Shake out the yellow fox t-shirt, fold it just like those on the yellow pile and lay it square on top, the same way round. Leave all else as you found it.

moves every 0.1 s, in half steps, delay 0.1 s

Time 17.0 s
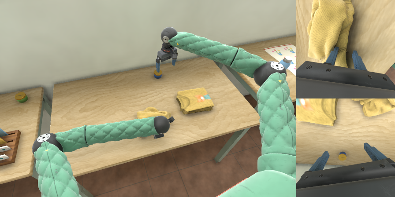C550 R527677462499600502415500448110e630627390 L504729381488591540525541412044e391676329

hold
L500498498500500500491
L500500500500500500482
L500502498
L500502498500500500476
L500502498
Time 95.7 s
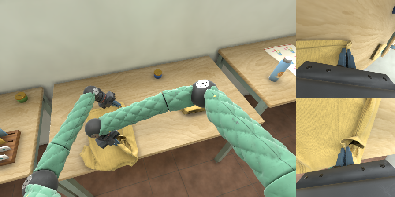C550 R454724358533594508577468555003e558635370 L453727425563576518573435520003e398679291

R504498497
L504496497
hold
hold
L502496500
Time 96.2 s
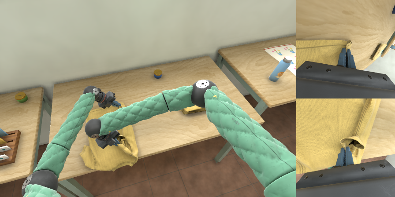C550 R454724358533594508577468555003e558635370 L452727425563576518573435520003e398679291

hold
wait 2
R497500494503502494500 L502498500
R490502489506504485500 L500500500502500498500
R484504486507504479500 L500500500501500496500
R484504486509504479500 L500500500501498494500
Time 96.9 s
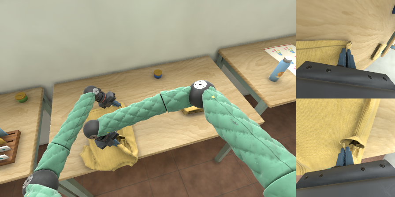C550 R453724357538592509576463553003e554635368 L453728425563575518573434520003e398679291

R486506488509504481500 L502500502501500494500
R490504489508504483500e436490475 L502500502501500496500
R497500496505502489500e453486482 L504498501502500498500
L504496499
hold
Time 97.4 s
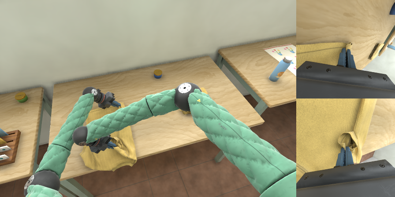C550 R450726355553584513571448548003e540633364 L452729426566572519570431519003e400681291

R502496498
hold
hold
hold
R502496498
